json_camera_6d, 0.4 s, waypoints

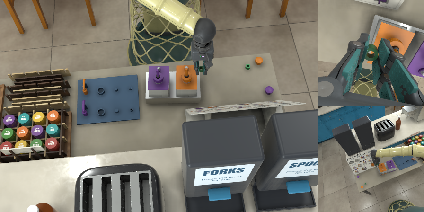R 169 -153 1493, 7 46 88, -100 2 7, 17. Camera 2289, -5 -45 -89
{"arm": {"position": [0.169, -0.153, 1.493], "rotation": [-0.015, 0.887, -0.461, -0.998, 0.018, 0.066], "gripper": 0.017}}

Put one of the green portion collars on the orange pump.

{"arm": {"position": [0.108, -0.159, 1.473], "rotation": [-0.023, 0.888, -0.459, -0.998, 0.009, 0.066], "gripper": 0.010}}
